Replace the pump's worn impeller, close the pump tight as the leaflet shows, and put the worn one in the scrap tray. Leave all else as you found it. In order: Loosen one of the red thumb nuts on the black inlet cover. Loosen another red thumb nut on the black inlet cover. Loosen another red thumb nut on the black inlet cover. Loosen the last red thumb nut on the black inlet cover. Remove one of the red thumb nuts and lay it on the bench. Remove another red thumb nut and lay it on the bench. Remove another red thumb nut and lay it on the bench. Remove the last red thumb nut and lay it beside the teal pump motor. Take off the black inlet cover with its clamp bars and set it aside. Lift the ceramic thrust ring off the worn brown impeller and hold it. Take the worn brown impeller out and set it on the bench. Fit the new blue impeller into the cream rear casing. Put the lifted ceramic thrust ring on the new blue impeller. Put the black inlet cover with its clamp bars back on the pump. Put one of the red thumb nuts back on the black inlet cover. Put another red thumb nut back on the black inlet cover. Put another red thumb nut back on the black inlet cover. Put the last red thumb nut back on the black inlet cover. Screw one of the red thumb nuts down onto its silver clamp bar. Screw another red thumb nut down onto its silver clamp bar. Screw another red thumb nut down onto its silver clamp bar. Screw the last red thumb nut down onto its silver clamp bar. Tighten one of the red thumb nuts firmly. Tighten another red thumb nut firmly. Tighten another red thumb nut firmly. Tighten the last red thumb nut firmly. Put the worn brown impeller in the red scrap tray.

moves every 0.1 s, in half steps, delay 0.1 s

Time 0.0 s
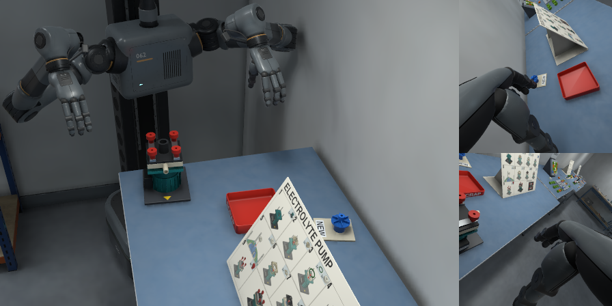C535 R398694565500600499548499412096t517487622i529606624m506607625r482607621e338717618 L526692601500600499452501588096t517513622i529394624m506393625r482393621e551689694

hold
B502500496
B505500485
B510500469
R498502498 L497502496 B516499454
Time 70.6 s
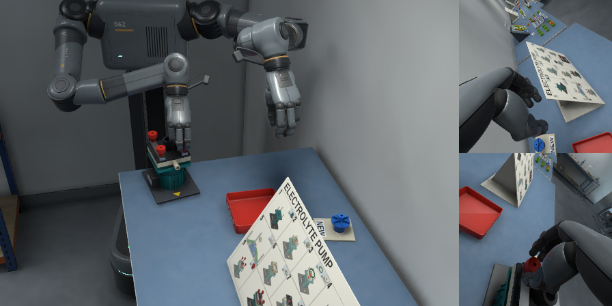C535 R469721575500600500506500400027t517524624i525568625m506568625r487540567e380697603 L531674525500600500466500594034t516478624i526428625m506428625r487459567e549658629

R500500500500498500500t500504500i500495500m500495500
Rt500499500i500495500m500495500
Rt500502500i500499500m500499500
R500500502t501509498i500497499m500497498r500500498
Rt501516496i500494498m500495497r500500497
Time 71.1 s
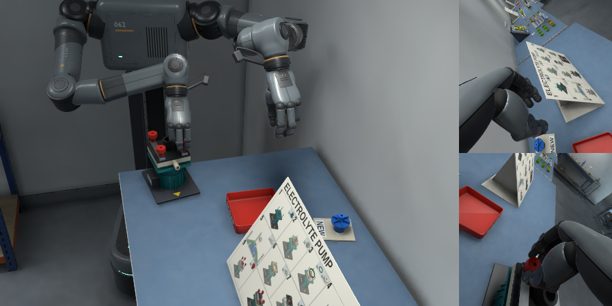C535 R469721575500600500507500400022t517525624i525564625m506563625r487540567e379697603 L531674525500600500466500594034t516478624i526428625m506428625r487459567e549658629

Rt501518495i499492498m500493497
Ri499492497r500500497
Ri499491497m500491497r500500497
R500500500500488500500r500500497
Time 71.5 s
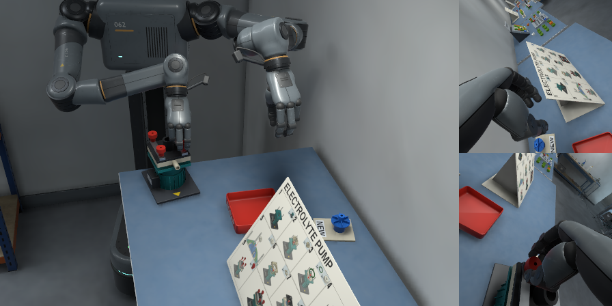C535 R469721575500600500507500400019t517528623i525564625m506564624r487540563e379697603 L531674525500600500466500594034t516478624i526428625m506428625r487459567e549658629

R500498502500468500500r500500497
R500500502502442500500
R498500502502416498500r500501497
R498500502502400498500e423476499
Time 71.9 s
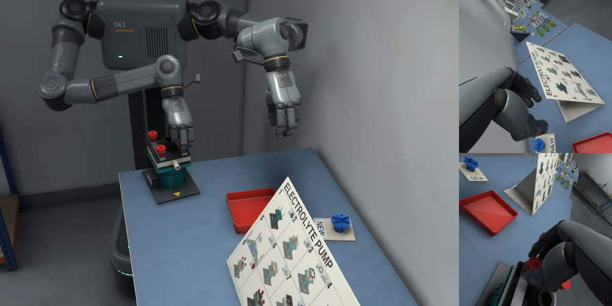C535 R469721575500600500547500412019t517528623i525563624m506563625r487541559e369695603 L531674525500600500466500594034t516478624i526428625m506428625r487459567e549658629

R498500502500394498500
R498500502500394498500r500501498
R496500503502394498500
R496500501502394500500
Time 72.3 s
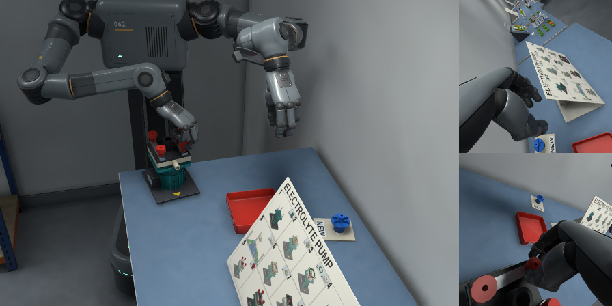C535 R469721575499600499593500462019t517528623i525563624m506564625r487542557e360690602 L531674525500600500466500594034t516478624i526428625m506428625r487459567e549658630

R498500500502394500500
R498500500502394500500
R498498500502394500500
R498498498502394500500
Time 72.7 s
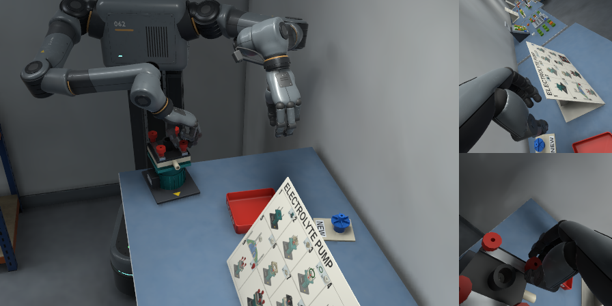C535 R469721575500600499592501540019t517528623i525563624m506564625r487542556e365683598 L531673525500600500466500594034t516478624i526428625m506428625r487459567e549658630

R498498498502394500500
R500498500502392500500e611456496
R500496500500392502500e615420499
R500494500500414502500e594422506
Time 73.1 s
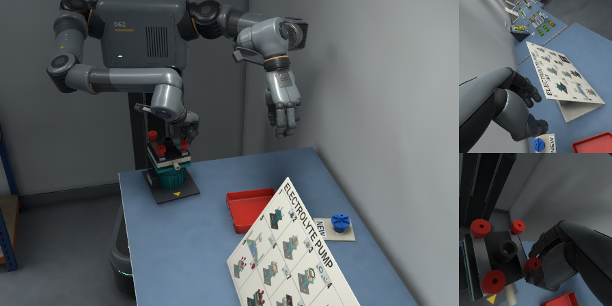C535 R469721575501600500534500594019t517528623i525563624m506563625r487542556e385677596 L531674525500600500466500594034t516478624i526428625m506428625r487459567e549658630

R500492500500456502500
hold
hold
hold
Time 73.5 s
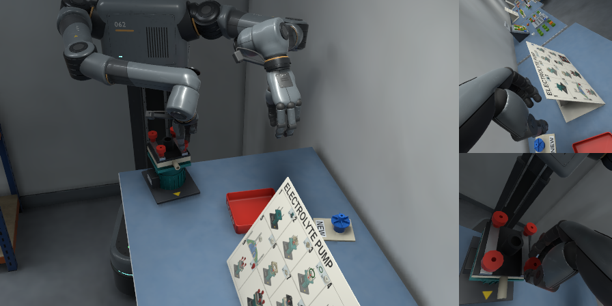C535 R469720575500600500506500600019t517528623i525563624m506563625r487542556e398667597 L531674525500600500466500594034t516478624i526428625m506428625r487459567e549658629

R500492500
R500490500
hold
hold
R498496502
